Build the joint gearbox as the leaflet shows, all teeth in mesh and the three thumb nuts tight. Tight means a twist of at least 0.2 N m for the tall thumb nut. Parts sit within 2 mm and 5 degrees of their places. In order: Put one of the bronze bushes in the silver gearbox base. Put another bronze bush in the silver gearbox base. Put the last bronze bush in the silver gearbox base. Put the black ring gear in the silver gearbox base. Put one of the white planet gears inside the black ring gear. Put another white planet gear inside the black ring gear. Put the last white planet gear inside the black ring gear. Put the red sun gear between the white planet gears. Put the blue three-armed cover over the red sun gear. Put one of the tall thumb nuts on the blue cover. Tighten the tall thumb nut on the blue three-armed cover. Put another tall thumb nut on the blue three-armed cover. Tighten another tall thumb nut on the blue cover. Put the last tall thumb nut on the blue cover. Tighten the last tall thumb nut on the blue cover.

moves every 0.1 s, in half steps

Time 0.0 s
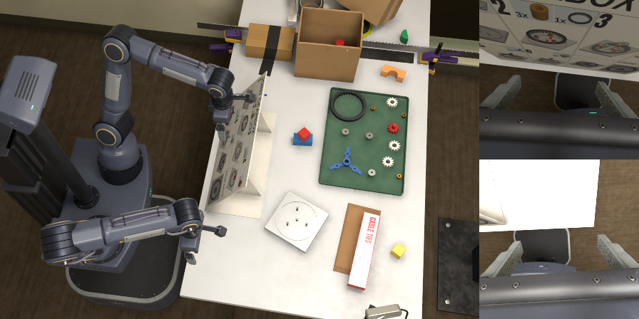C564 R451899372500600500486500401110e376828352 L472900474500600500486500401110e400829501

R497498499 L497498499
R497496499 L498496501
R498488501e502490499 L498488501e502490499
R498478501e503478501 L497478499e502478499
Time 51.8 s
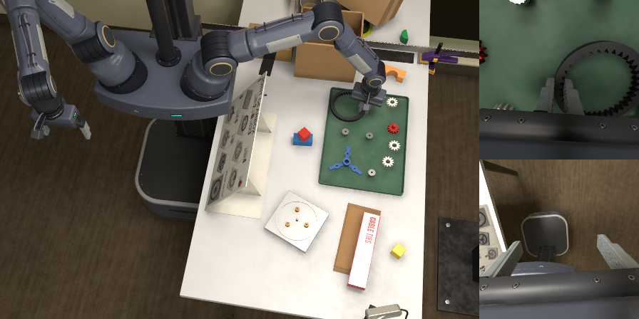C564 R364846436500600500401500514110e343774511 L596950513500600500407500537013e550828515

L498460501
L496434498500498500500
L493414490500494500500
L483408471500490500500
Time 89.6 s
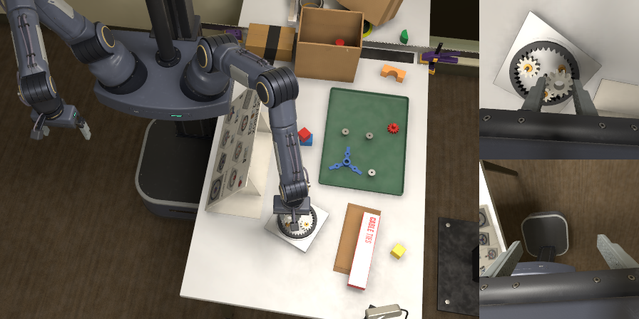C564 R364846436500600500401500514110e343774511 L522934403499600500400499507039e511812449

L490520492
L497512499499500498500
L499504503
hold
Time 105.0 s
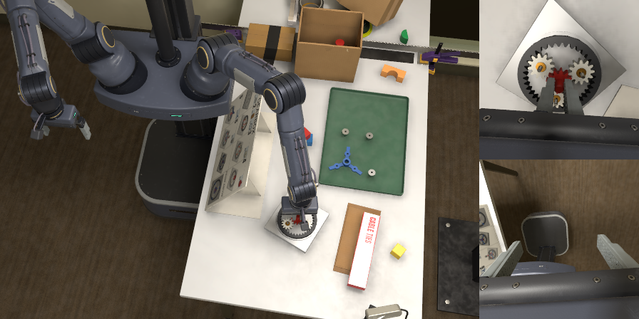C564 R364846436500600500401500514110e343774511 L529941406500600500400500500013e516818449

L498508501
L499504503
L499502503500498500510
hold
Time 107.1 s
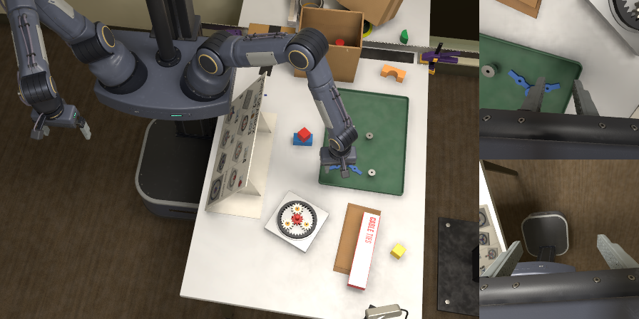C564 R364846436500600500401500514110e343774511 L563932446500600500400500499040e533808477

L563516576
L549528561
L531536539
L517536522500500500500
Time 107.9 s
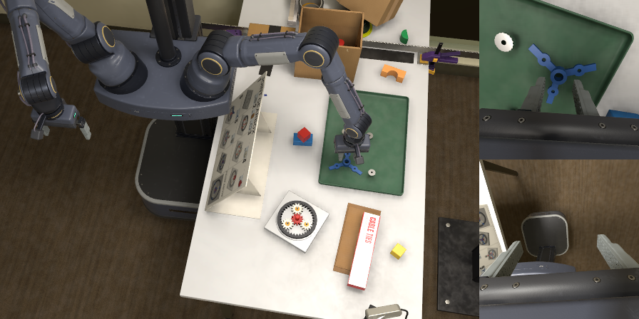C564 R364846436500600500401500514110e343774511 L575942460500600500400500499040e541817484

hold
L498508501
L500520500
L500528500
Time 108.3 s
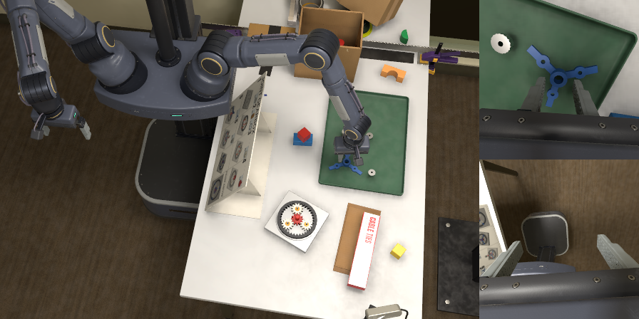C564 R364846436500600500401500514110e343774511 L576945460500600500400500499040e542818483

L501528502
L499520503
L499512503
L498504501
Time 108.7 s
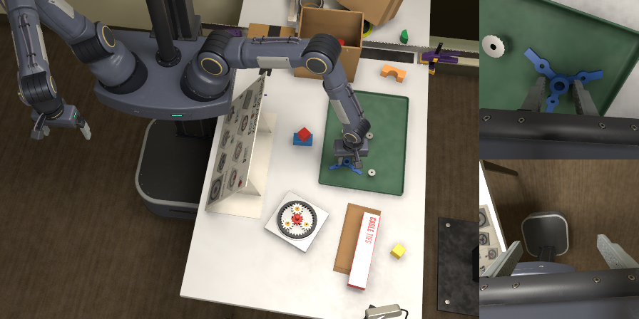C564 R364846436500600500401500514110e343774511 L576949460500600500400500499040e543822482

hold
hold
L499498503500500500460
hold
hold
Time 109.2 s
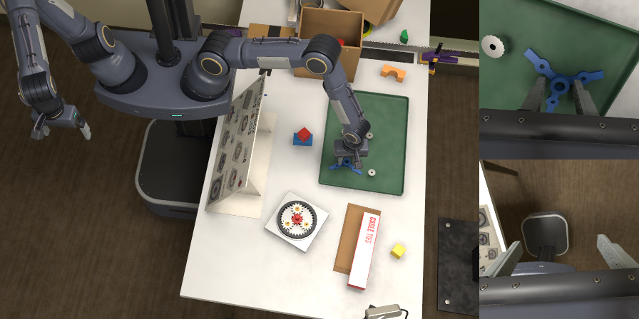C564 R364846436500600500401500514110e343774511 L576949460500600500400500499040e543823482

hold
hold
hold
hold
hold
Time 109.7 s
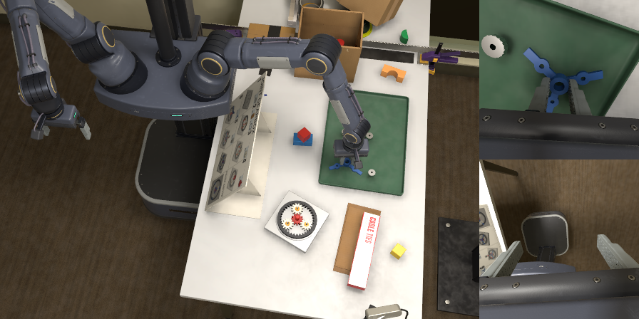C564 R364846436500600500401500514110e343774511 L576949460500600500400500499026e543823482

L498482501
L497464502
L493438497
L486424490500498500500
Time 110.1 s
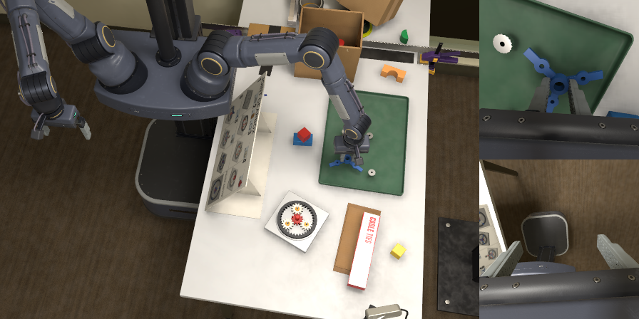C564 R364846436500600500401500514110e343774511 L575940459500600500400500499026e541817483

L472426469500496500500
L454438449500496500500
L438464433500496500500
L432482428500494500500
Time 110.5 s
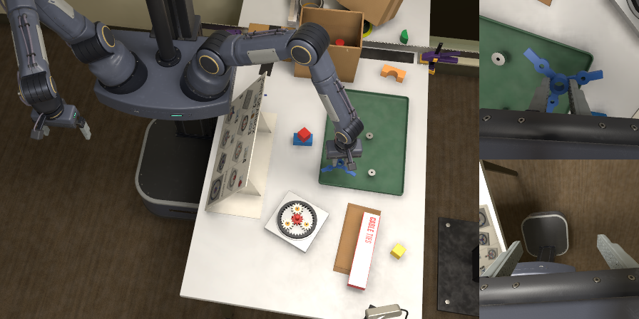C564 R364846436500600500401500514110e343774511 L565930447500600500400500495026e533807479

L432494425500494500500
L431496423500494500500
L432498425500494500500
L434498427498492501500
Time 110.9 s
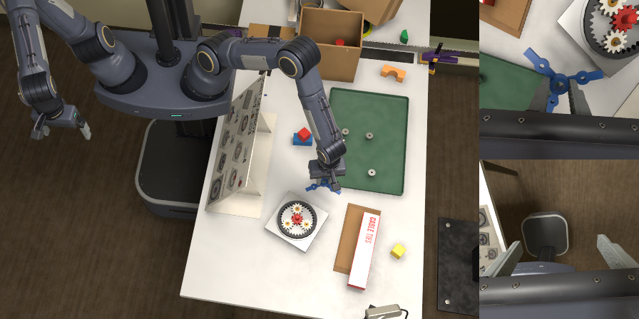C564 R364846436500600500401500514110e343774511 L550929430500600500400500491026e526806468

L432498425498494501500
L431498426500494500500
L433500429500494500500
L439506430
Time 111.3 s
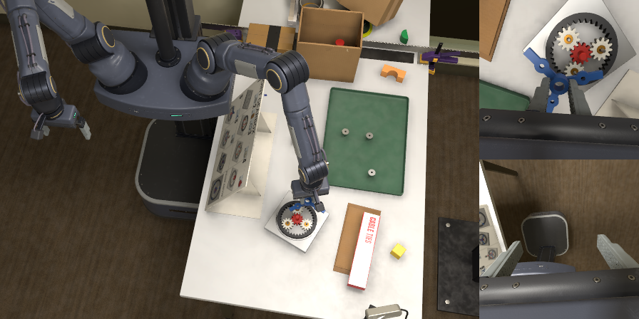C564 R364846436500600500401500514110e343774511 L536930414500600500401500486026e518807458

L451514446500498500500
L463520460e486524468
L478520479497498499500e497522481
L489518491
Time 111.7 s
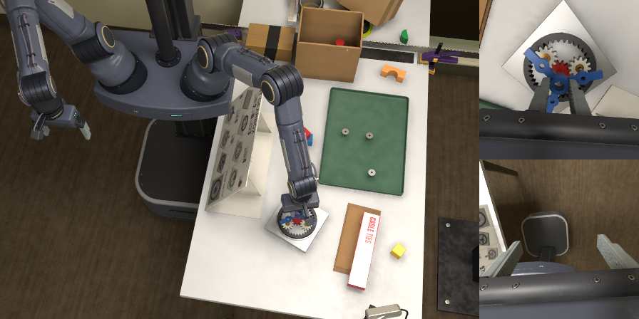C564 R364846436500600500401500514110e343774511 L529934406500600499401500485026e514812451

hold
L498500501500500500500
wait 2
L501500502
L501502502
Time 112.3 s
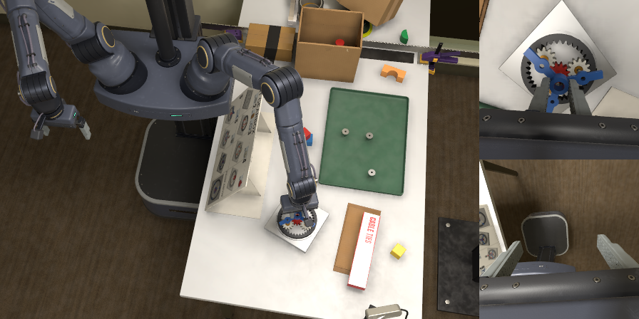C564 R364846436500600500401500514110e343774511 L529935406500600499401500485026e514813450

L501502502
L501502502501498502500
L501504502
L499504503
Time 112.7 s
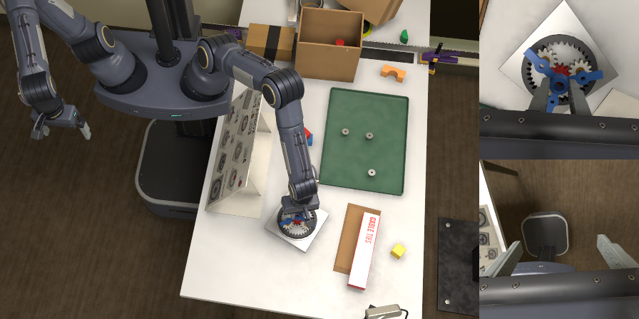C564 R364846436500600500401500514110e343774511 L530937406499600500401499484026e515814450

L497502502
L498502504
L499504503
hold
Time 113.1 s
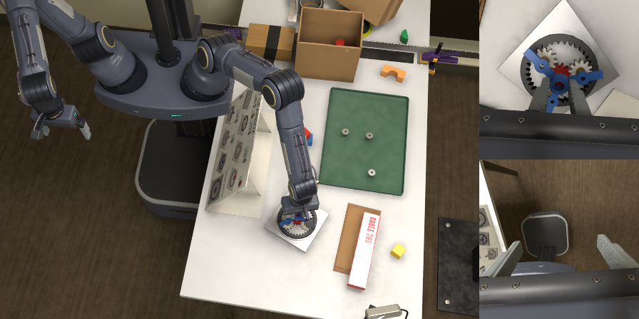C564 R364846436500600500401500514110e343774511 L529938406499600500401499484026e515815450

L498502501
L498502501
L498502501
L501504502
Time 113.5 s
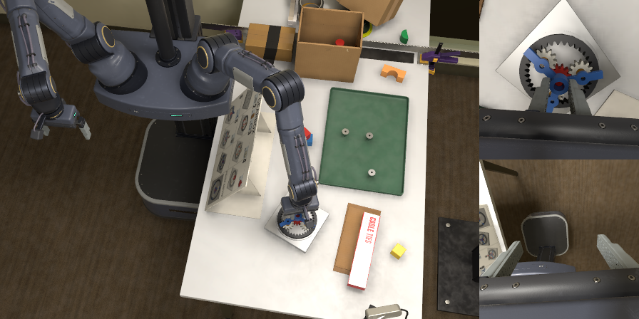C564 R364846436500600500401500514110e343774511 L529939406499600500401499484026e515816449

L501504502
L499506503
L499508503
L498506501
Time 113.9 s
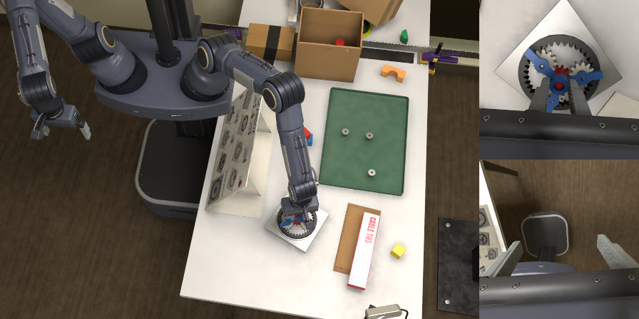C564 R364846436500600500401500514110e343774511 L529940406499600500401499484026e515817449

L498504501
L499502503
L499498503
hold
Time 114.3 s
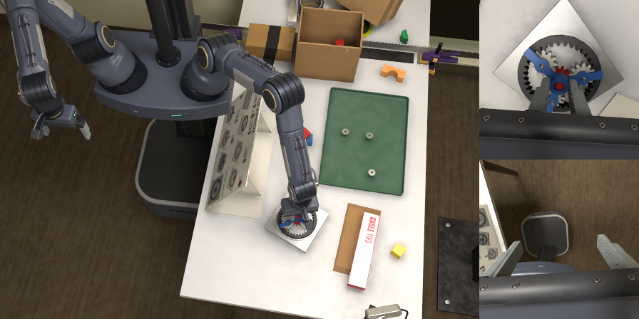C564 R364846436500600500401500514110e343774511 L529941406499600500401499484026e516818449

hold
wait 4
L498498501499502498500
L497498499
hold
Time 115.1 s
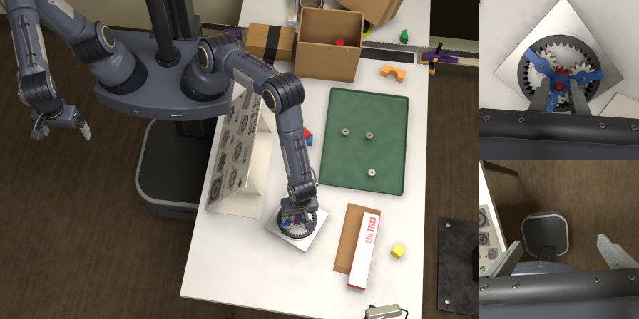C564 R364846436500600500401500514110e343774511 L529941406500600500401500485026e515817448

L500498500
L501498502
L502498503
L501498504
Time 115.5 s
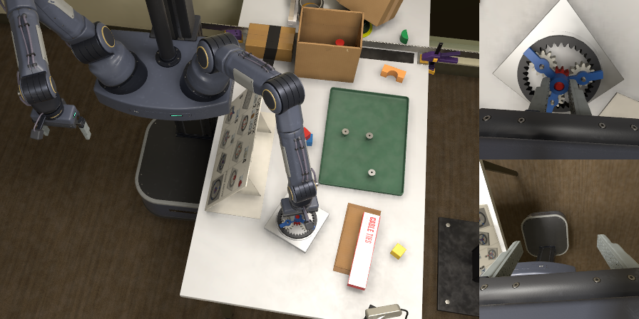C564 R364846436500600500401500514110e343774511 L529941406500600500401500484026e515818448

hold
L498498504
L497498502
hold
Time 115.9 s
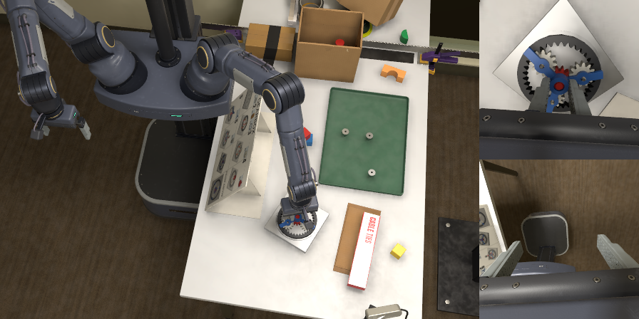C564 R364846436500600500401500514110e343774511 L529941406500600499401500484026e515817449

L497498499
L500500500
L501502502
hold
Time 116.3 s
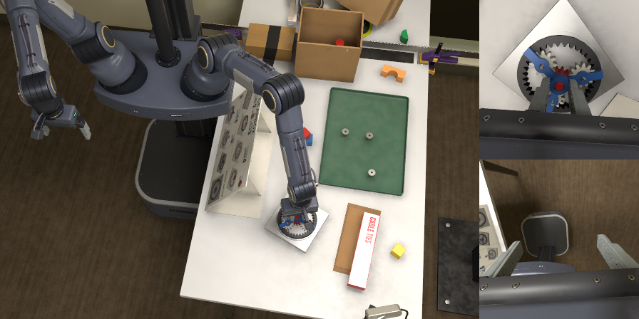C564 R364846436500600500401500514110e343774511 L529942406500600500401500485026e515818448

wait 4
L499500503
hold
hold
L499498503500500500510
L499498503500500500509
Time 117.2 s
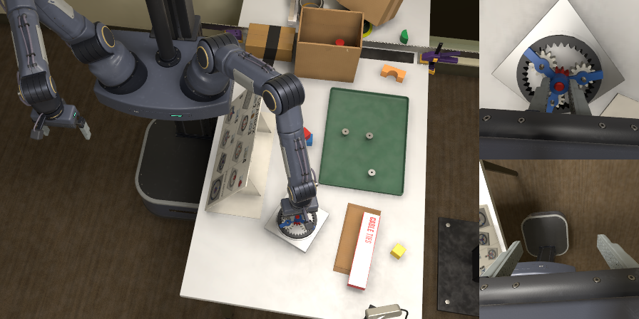C564 R364846436500600500401500514110e343774511 L529942406500600500401500484026e515818448

hold
hold
hold
hold
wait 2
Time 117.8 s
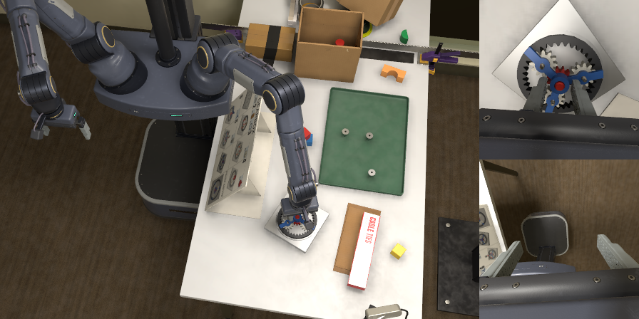C564 R364846436500600500401500514110e343774511 L529942406500600500401500484035e515818448

L501480502
L505464504500496500500
L525454519500486500500
L551454536500474500500
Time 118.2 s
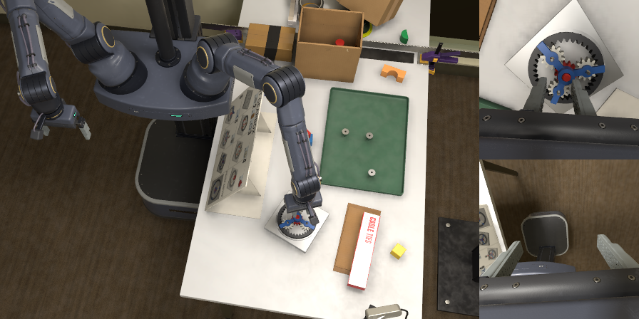C564 R364846436500600500401500514110e343774511 L534934409500600500403500477035e516813451

L566468545500466500500
L569486545500462500500
L571496544500462500500
L567496542500462500500
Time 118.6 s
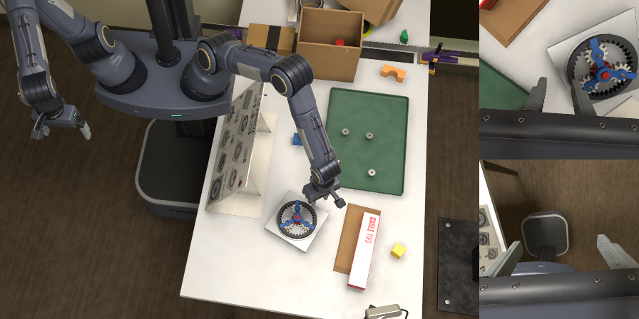C564 R364846436500600500401500514110e343774511 L548932418500600500412500452035e521811458

L561498541500462500500
L557498538500462500500
L557498538500462500500
L557498538500462500500
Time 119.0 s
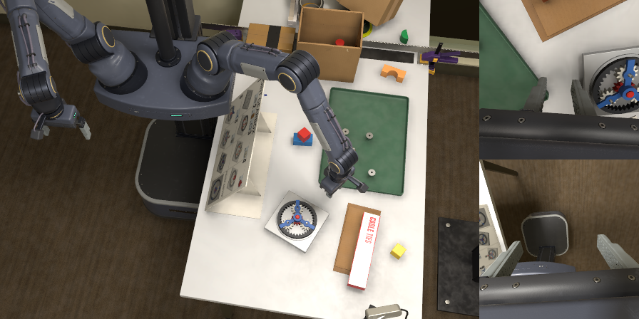C564 R364846436500600500401500514110e343774511 L561932426500600500430500429035e525812461

L557498538500462500500
L556498537500462500500
L557498538500462500500
L558498540500462500500
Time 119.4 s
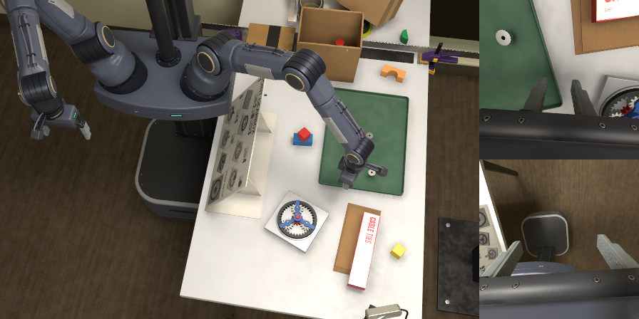C564 R364846436500600500401500514110e343774511 L574932434499600500453500412035e530815465

L561498541499462498500
L563500540499462498500
L567506542500462500500
L565516543500466500500
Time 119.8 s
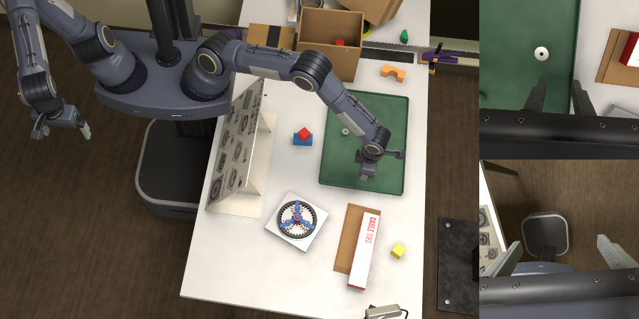C564 R364846436500600500401500514110e343774511 L588933442500600500479500402035e535820468

L555528538500472500500
L541536528500476500500
L523534516499486498500
L507526507499494498500
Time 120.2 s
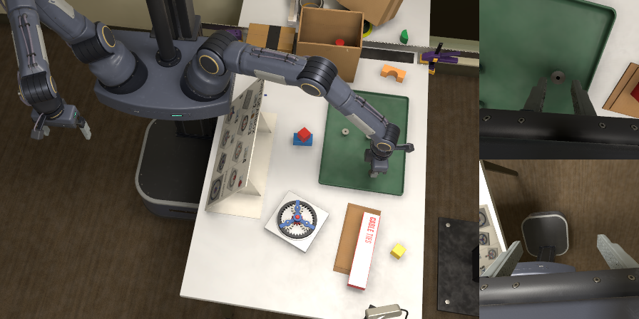C564 R364846436500600500401500514110e343774511 L596940447500600499494499400035e540830469

L499512503
hold
L499498503
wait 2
L497506502
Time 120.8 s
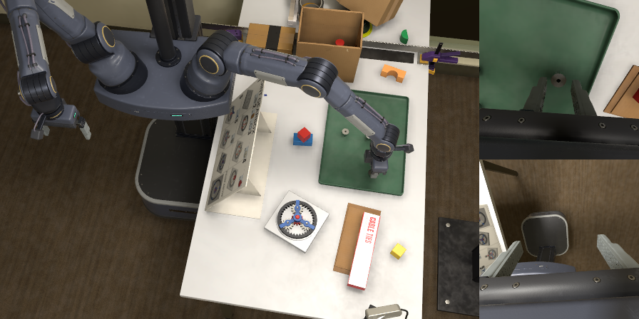C564 R364846436500600500401500514110e343774511 L596942447500600499494499400035e541832469

L498516504502500499500
L498522504
L498520501
L498514501
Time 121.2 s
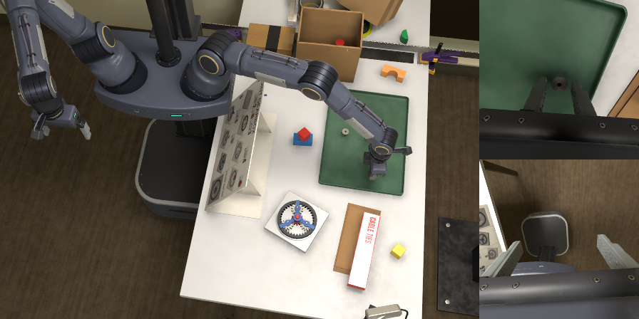C564 R364846436500600500401500514110e343774511 L596946447500600500494500400035e541835469

L499510503
L499504503
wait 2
L498498501500500500465
hold
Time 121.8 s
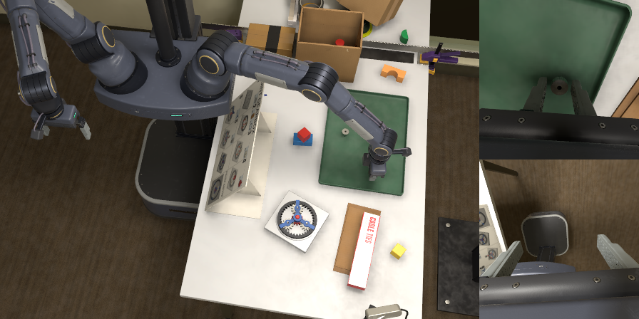C564 R364846436500600500401500514110e343774511 L596948448500600500494500400035e541836469

hold
hold
hold
hold
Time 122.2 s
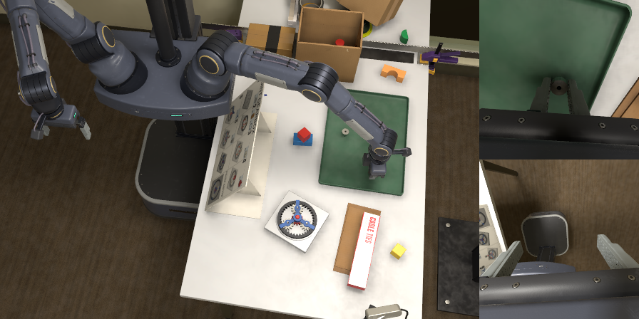C564 R364846436500600500401500514110e343774511 L596948447500600500494500400023e541836469

hold
hold
L498480501
L497460502500496500500
L491436497500484500500
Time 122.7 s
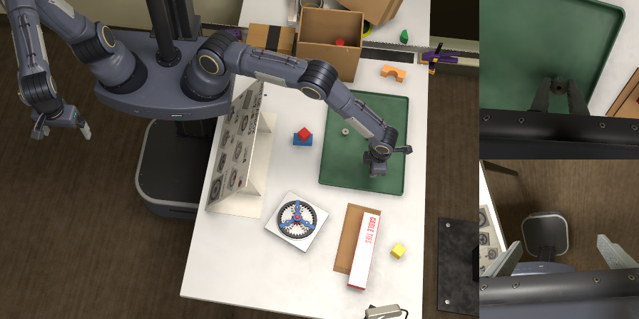C564 R364846436500600500401500514110e343774511 L595942448500600500497500400023e541833469

L479420487500472500500
L459424468500460500500
L437442453500452500500
L423466443501444502500
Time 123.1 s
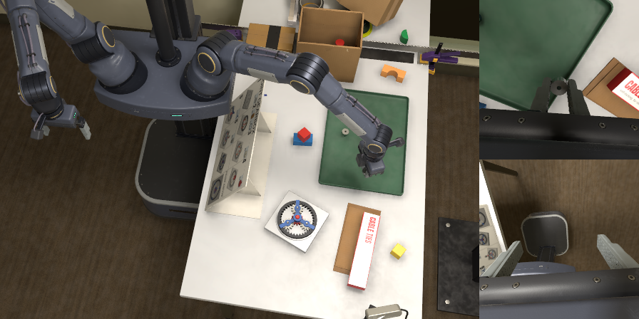C564 R364846436500600500401500514110e343774511 L585929439501600500528500404023e533819465

L417484438501440502500
L415494435498436501500
L416498436500436500500
L416498436500434500500
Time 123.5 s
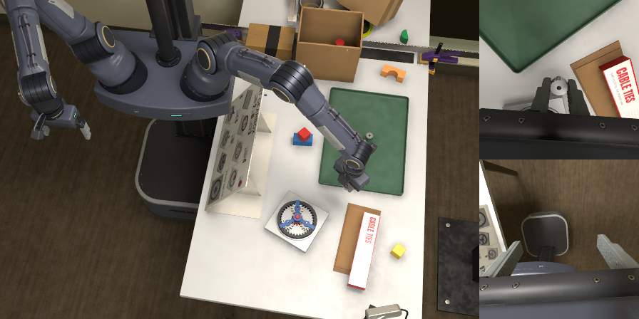C564 R364846436500600500401500514110e343774511 L567928425500600500569501427023e521814455

L412498434500434500500
L417496438500438500500
L417498438500440500500
L418504439500446500500
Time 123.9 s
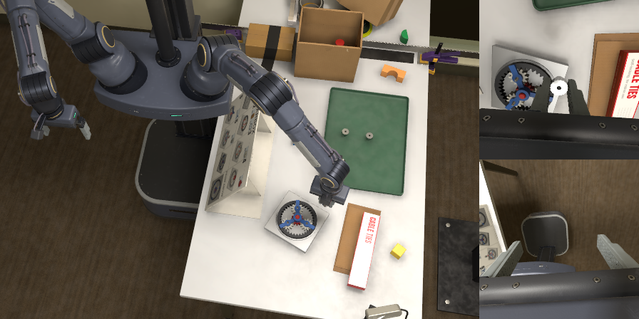C564 R364846436500600500401500514110e343774511 L550928411500600500594500465023e507814445

L422508442500452500500
L437516453500464500500
L453524466497474499500
L475526481497486499500
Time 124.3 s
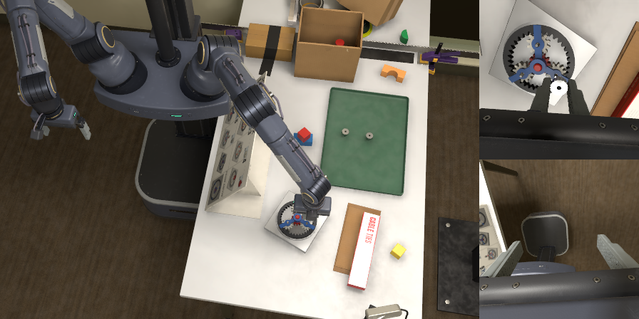C564 R364846436500600500401500514110e343774511 L538932402500600500599500489023e496817439

L487520492500494500500
L497512499500498500500
hold
hold
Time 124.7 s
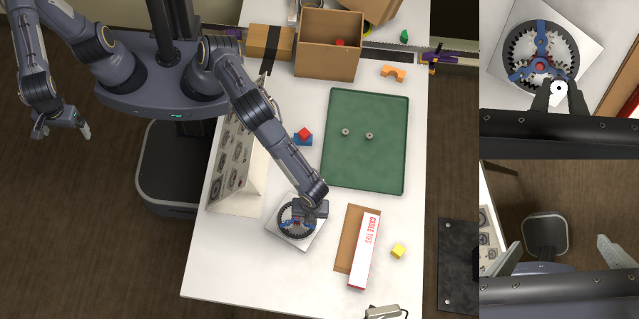C564 R364846436500600500401500514110e343774511 L537935401500600500600500491023e496819437

hold
hold
L499502503
L499506503501500502500
hold
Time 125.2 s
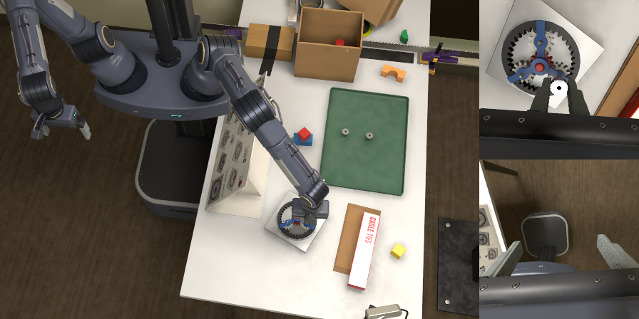C564 R364846436500600500401500514110e343774511 L537936401499600500600501491023e496820437

L498502501
L498502501
hold
L498502501
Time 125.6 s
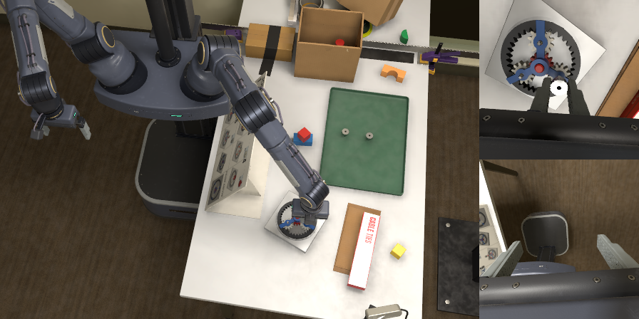C564 R364846436500600500401500514110e343774511 L537936401499600500600501491023e496821437

L498502501
L499502503
L499502503
L499504503
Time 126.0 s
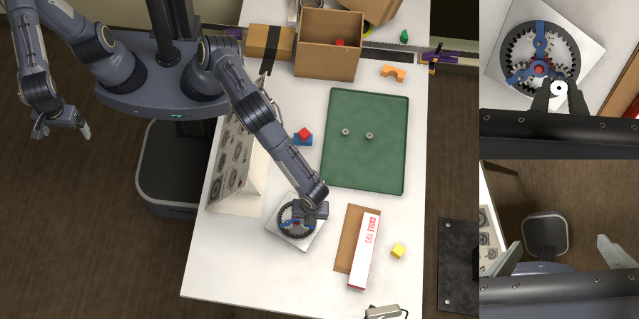C564 R364846436500600500401500514110e343774511 L537938401499600500600501491023e497821436

L498502501
L498502501
hold
L498504501
hold
L498498501
hold
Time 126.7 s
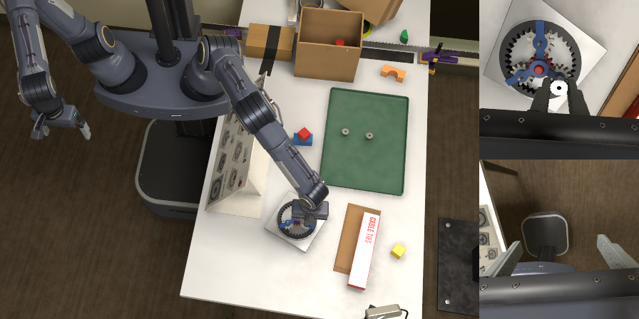C564 R364846436500600500401500514110e343774511 L537938401499600500600501491023e497822436

hold
hold
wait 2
L498498501500532500500
L498498501500566500500
